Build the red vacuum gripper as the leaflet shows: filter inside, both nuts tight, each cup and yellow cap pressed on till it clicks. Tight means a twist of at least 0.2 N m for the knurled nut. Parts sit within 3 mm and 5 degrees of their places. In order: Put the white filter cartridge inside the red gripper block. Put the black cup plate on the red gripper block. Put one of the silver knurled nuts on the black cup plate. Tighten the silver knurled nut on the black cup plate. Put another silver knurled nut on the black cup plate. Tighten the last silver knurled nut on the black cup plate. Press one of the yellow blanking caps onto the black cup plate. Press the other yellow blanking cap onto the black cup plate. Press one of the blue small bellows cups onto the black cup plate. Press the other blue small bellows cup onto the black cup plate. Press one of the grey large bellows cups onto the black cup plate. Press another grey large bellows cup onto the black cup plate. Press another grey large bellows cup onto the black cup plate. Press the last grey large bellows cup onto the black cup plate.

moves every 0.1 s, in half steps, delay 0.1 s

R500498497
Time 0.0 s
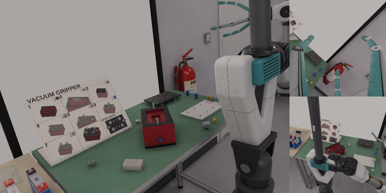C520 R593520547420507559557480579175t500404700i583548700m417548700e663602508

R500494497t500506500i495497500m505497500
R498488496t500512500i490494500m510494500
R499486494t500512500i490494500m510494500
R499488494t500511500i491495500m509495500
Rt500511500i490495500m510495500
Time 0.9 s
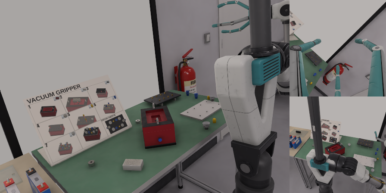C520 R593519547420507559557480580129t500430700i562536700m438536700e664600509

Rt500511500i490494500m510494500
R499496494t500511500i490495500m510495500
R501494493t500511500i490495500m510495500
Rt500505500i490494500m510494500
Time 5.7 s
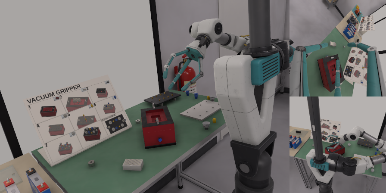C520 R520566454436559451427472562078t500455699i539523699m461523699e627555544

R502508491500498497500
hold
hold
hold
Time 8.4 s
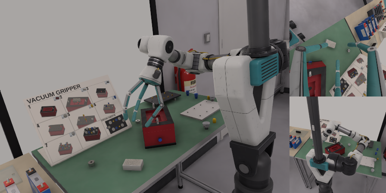C520 R481590435457582463413471539078t500455699i539523699m461523699e557565530

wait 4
R500498497
hold
R500500497
hold
hold
hold
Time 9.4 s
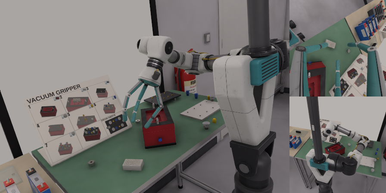C520 R481590435457582463413471539078t500455699i539523699m461523699e557565530

hold
R498506493504500498500
R491524485509498495500
R484548472519496489500e451502466
R477572458528494484500e429504445
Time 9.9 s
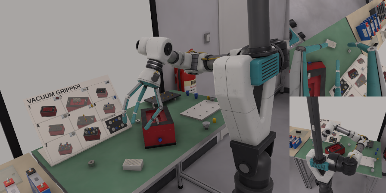C520 R480592435458584465412472538078t500455699i539523699m461523699e555564529

R476588450535494482500e412504424
R477592448542494483500e411498419
R484584453543494485500e419494419
R488568464537494489500e435496427
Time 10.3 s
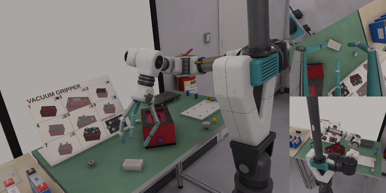C520 R477609427470594484407475528078t500455699i539523699m461523699e538564515

R493546477526496493500e457498448
R498524486515498497500
R501510493
hold
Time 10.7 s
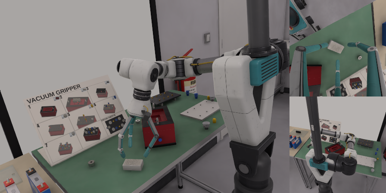C520 R476615425473596495406475523078t500455699i539523699m461523699e532564508

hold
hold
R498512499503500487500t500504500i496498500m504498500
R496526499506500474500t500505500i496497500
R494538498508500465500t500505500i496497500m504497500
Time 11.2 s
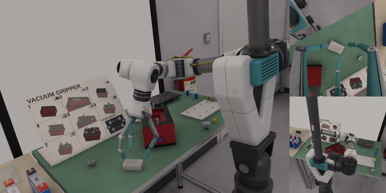C520 R476617426476597495405478523073t500457699i537522699m463522700e531564506

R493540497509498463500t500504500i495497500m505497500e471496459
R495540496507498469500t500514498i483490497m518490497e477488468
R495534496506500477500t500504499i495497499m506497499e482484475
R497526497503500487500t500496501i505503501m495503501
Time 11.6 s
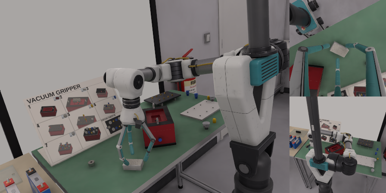C520 R476624426496600499403496522046t500469698i525514698m476514698e526563500

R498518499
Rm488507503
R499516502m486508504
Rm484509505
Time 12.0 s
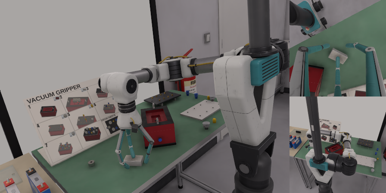C520 R476625425499600501402499522058t500461700i534519700m475514696e525562499

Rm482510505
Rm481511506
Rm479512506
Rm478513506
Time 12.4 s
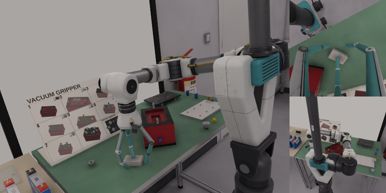C520 R476625425499600501402499522059t500461700i534519700m474515696e525561499

R499512504m476514506
R500506503m478513506
R499498504m478513505
R499482507497500500500m480512504
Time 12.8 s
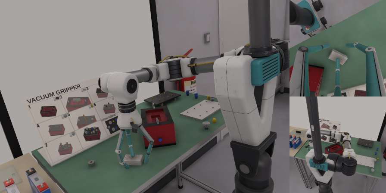C520 R476624425499600501402499522066t500461700i534519700m465520700e525561499

R500462513496500505500
R502448517494500513500m498501500
R507450523494500523500m514492498
R507464529494498533500m516490497
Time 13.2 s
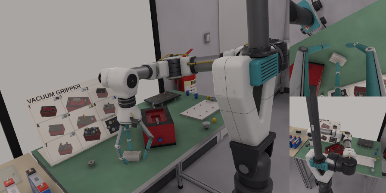C520 R476620427496600500402497522079t500461700i534519700m449530703e527559501

R509478530494498539500m512493498
R507486523495500535500m505497499
hold
hold
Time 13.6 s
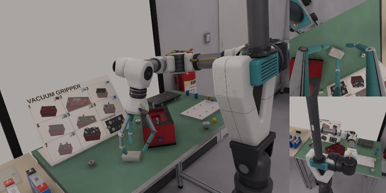C520 R476615432475597497405476522066t500461700i534520700m465520700e535557513

hold
R500498497
hold
hold
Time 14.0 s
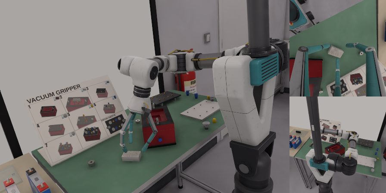C520 R476614433473596497406474522066t500461700i534520700m465520700e535557513

R496498505502498488500
R490500512504498475500
R486500517505500465500
R485498519506500464500
R491498518504500485500
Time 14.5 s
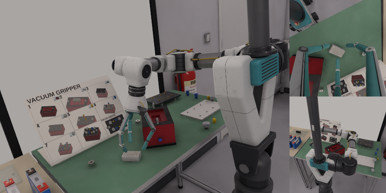C520 R475615435486599498403487521066t500461700i534520700m465520700e532556509

R498498519501498511500
R502500520499498530500
R505500519497500536500
R503498512496500527500
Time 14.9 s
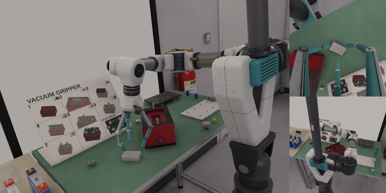C520 R474615439482598499404482520066t500461700i534520700m465520700e537556514

R502498504497500516500
hold
hold
hold
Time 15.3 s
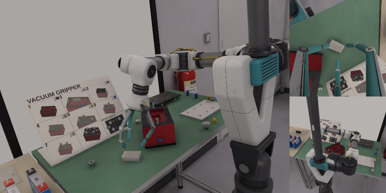C520 R474614440472596498406473521066t500461700i534520700m465520700e539557517

hold
R497514497503500487500
R494530498503500474500
R491542495504500463500
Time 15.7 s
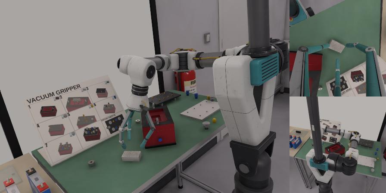C520 R474616440475597498405476521066t500461700i534520700m465520700e539557517

R491546495503500461500
R493544497503500467500
R496540499503502477500
R498530499503500487500
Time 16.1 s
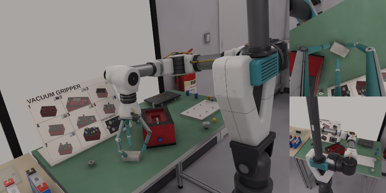C520 R474623440496600499402496521066t500461700i534520700m465520700e533559510

R500522497502500494500
hold
hold
hold
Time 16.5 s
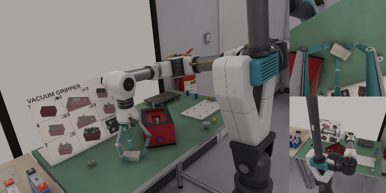C520 R474627440500600500402500521066t500461700i534520700m465520700e531561507

hold
Rt500503500i497499500m503498500
Rt500509500i492496500m508496500
Rt500512500i490494500m511494500
Rt500505499i494496499m507496499
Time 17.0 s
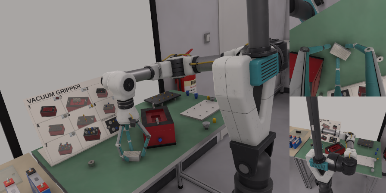C520 R474627440500600500402500521054t500468700i529517700m471517700e531561507

Rt500501500i499499500m502499500
Rt500504499i496498499m505497499
Rt500511498i487493497m513493497
Rt500517496i479488494m520488494
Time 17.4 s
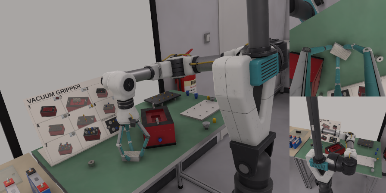C520 R474627440500600500402500521043t500473699i525514699m476514700e531561507

R501496498t500516496i478487493m522488493
R500484497t500510497i481491494m519491494
R500468497499502502500t500501499i486498496m515498496e500494503
R501450498498506509500t500497501i489502498m511501498
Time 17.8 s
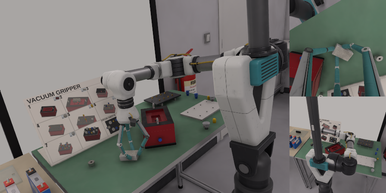C520 R474625440500600500402500521034t500481697i524509699m476510699e531560508

R504436498498512519500t500494502i491504499m509502498
R508430499497520526500t500497501i495501499m505500499
R510432498496526530500t500495501i499501500m501501500
R510438500493532531500t500497501i498501500m502501500
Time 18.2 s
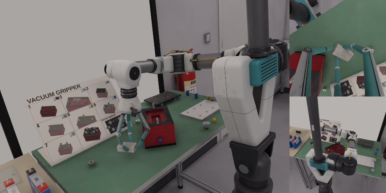C520 R474615440487599499405488530040t500476699i525513699m475512699e534556512

R510440503491534531500
R511440509489536527500m503501500
R516438513488538521500i496500500
R519438521488542511500
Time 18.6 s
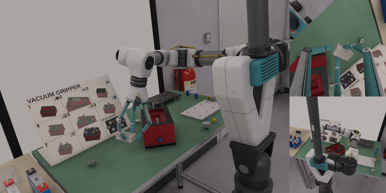C520 R475605442471596498417476550043t500473700i525514700m475514700e539553518

R523438529488544506500i495499499m504500499
R528446538489546501500
R533454545488546498500m505499499e533492529
R538464551490546497500i495499499
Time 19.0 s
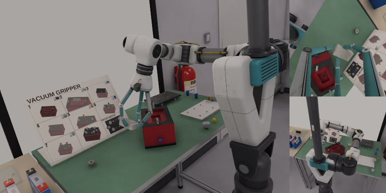C520 R479596448468595500433478571043t500473700i524514700m475514700e544549522

R540474555490546497500m506499499e547484538
R539484557491546495500e553466540
R539490557492546494500m507498499
R537494553493544487500i494499498m507498498
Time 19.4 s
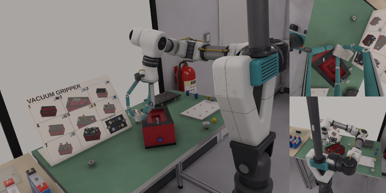C520 R485593456470595502451483585043t500473700i524514700m475514700e550547527

R536496552492540481500m507498498e538482526
R531498551492540475500e535470520
R528500551493538474500i493498499m507499499e533470519
R530504549494538472500e532474518
